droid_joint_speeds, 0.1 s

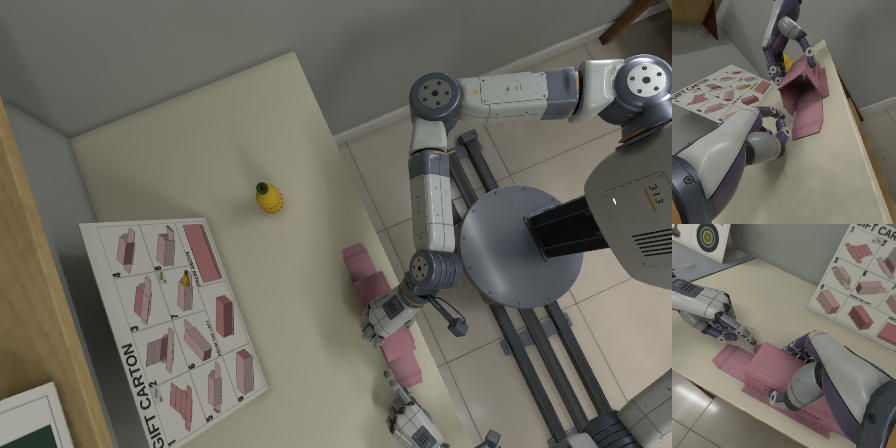R joints 76 27 -80 96 50 -62 75, 611 13 62, -3 34 -94, 100 9 1, 63, tips 16 12 124, 21 93 128, 4 88 125, -13 88 121, -28 89 109. L joints 45 29 -30 67 96 -68 -64, 653 156 -2, 13 -40 -91, -31 85 -42, 0, tips 33 -78 95, 29 -110 121, 5 -40 64, -10 -37 59, -22 -37 55. Torso joints 592. Camera 692 -109 989, -6 -15 -99, -92 40 0

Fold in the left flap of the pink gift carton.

[-0.01, -0.01, 0.00, -0.03, 0.00, 0.01, -0.01, 0.50, 0.000, 0.000, 0.000, 0.000, 0.000, 0.000, 0.000, 0.000, 0.000, 0.000, 0.000, 0.000, 0.000, 0.000, 0.000, -0.24, 0.10, 0.03, 0.41, -0.03, 0.13, 0.16, 1.00, 0.000, 0.000, 0.000, 0.000, 0.000, 0.000, 0.000, 0.000, 0.000, 0.000, 0.000, 0.000, 0.000, 0.000, 0.000, 0.000]
